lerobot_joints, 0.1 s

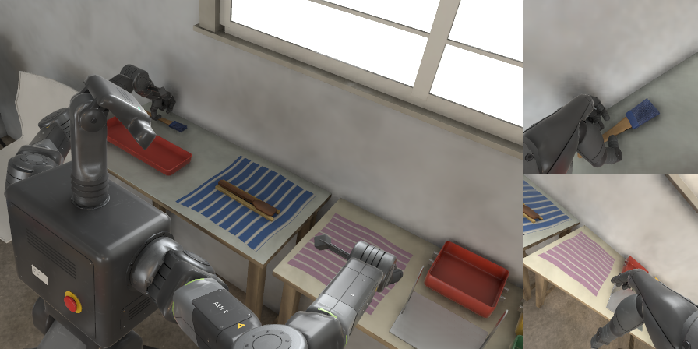R joints 51 129 -48 123 113 -38 3, 340 -479 940, 0 0 -100, 100 0 0, 96, tips 15 -12 123, 21 106 124, 4 106 125, -13 107 122, -28 104 102. L joints 77 45 -49 52 61 -61 2, 689 462 804, -1 0 -100, -100 -6 1, 17, tips 16 -24 106, 17 -69 107, 6 -44 73, -10 -40 65, -21 -39 59. Torso joints 179. Base. Camera -319 -608 1757, 65 41 -64, 58 -81 7
{"right_j1.pos": 50.8, "right_j2.pos": 129.1, "right_j3.pos": -48.1, "right_j4.pos": 123.3, "right_j5.pos": 112.5, "right_j6.pos": -38.2, "right_j7.pos": 3.1, "right_grip.pos": 100, "right_thumb_x.pos": 14.9, "right_thumb_y.pos": -11.9, "right_thumb_z.pos": 123.1, "right_index_x.pos": 21.1, "right_index_y.pos": 105.6, "right_index_z.pos": 124.2, "right_middle_x.pos": 3.9, "right_middle_y.pos": 106.2, "right_middle_z.pos": 125.3, "right_ring_x.pos": -12.5, "right_ring_y.pos": 106.7, "right_ring_z.pos": 121.6, "right_little_x.pos": -28.2, "right_little_y.pos": 104.3, "right_little_z.pos": 102.2, "left_j1.pos": 76.7, "left_j2.pos": 45.5, "left_j3.pos": -49.1, "left_j4.pos": 51.6, "left_j5.pos": 61.5, "left_j6.pos": -61.2, "left_j7.pos": 1.9, "left_grip.pos": 17, "left_thumb_x.pos": 16.4, "left_thumb_y.pos": -24.4, "left_thumb_z.pos": 105.8, "left_index_x.pos": 17.1, "left_index_y.pos": -68.6, "left_index_z.pos": 106.8, "left_middle_x.pos": 6.4, "left_middle_y.pos": -43.5, "left_middle_z.pos": 73.3, "left_ring_x.pos": -9.8, "left_ring_y.pos": -40.2, "left_ring_z.pos": 64.8, "left_little_x.pos": -21.3, "left_little_y.pos": -39.3, "left_little_z.pos": 58.8, "t1.pos": 179.1, "forward.pos": 0.0, "left.pos": 0.0, "turn_left.pos": 0.0}

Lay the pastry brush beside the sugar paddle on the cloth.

{"right_j1.pos": 50.8, "right_j2.pos": 129.1, "right_j3.pos": -48.1, "right_j4.pos": 123.3, "right_j5.pos": 112.5, "right_j6.pos": -38.2, "right_j7.pos": 3.1, "right_grip.pos": 100, "right_thumb_x.pos": 14.9, "right_thumb_y.pos": -11.9, "right_thumb_z.pos": 123.1, "right_index_x.pos": 21.1, "right_index_y.pos": 105.6, "right_index_z.pos": 124.2, "right_middle_x.pos": 3.9, "right_middle_y.pos": 106.2, "right_middle_z.pos": 125.3, "right_ring_x.pos": -12.6, "right_ring_y.pos": 106.7, "right_ring_z.pos": 121.6, "right_little_x.pos": -28.2, "right_little_y.pos": 104.3, "right_little_z.pos": 102.2, "left_j1.pos": 76.5, "left_j2.pos": 45.6, "left_j3.pos": -49.1, "left_j4.pos": 51.8, "left_j5.pos": 61.5, "left_j6.pos": -61.2, "left_j7.pos": 2.0, "left_grip.pos": 19, "left_thumb_x.pos": 17.3, "left_thumb_y.pos": -23.4, "left_thumb_z.pos": 106.7, "left_index_x.pos": 17.3, "left_index_y.pos": -70.1, "left_index_z.pos": 107.5, "left_middle_x.pos": 6.6, "left_middle_y.pos": -43.6, "left_middle_z.pos": 74.1, "left_ring_x.pos": -9.8, "left_ring_y.pos": -40.2, "left_ring_z.pos": 66.3, "left_little_x.pos": -21.4, "left_little_y.pos": -39.4, "left_little_z.pos": 59.8, "t1.pos": 179.1, "forward.pos": 0.0, "left.pos": -0.1, "turn_left.pos": 0.0}
